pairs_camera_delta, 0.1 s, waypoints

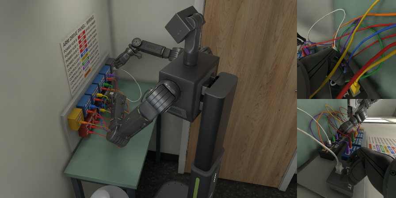R -213 -217 1801, -74 43 52, -21 58 -79, 9, tips 14 24 90, 14 55 91, 6 37 62, -8 34 55, -18 33 49. L -261 47 1687, -72 48 50, -26 48 -84, 0, tips 17 -31 89, 16 -48 90, 6 -37 57, -8 -33 50, -17 -33 46. Base. Camera 1975, 0 -80 -60

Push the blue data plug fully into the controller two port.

R: position x=-3 y=+1 z=+2 rotation rx=-0.1 ry=+0.2 rz=+0.0 grip=-1 thumb thumb_x=+1 thumb_y=+0 thumb_z=+0 index index_x=+1 index_y=-1 index_z=+0 middle middle_x=+0 middle_y=+0 middle_z=+0 ring ring_x=+0 ring_y=+0 ring_z=+0 little little_x=+0 little_y=+0 little_z=+0 | L: position x=-11 y=+1 z=+2 rotation rx=-0.1 ry=-0.2 rz=-0.1 grip=+1 thumb thumb_x=+2 thumb_y=-20 thumb_z=-12 index index_x=+4 index_y=+18 index_z=-12 middle middle_x=+0 middle_y=+0 middle_z=-2 ring ring_x=+0 ring_y=+0 ring_z=-2 little little_x=+0 little_y=+0 little_z=-2 | base forward=+0 left=+0 turn_left=+0.0
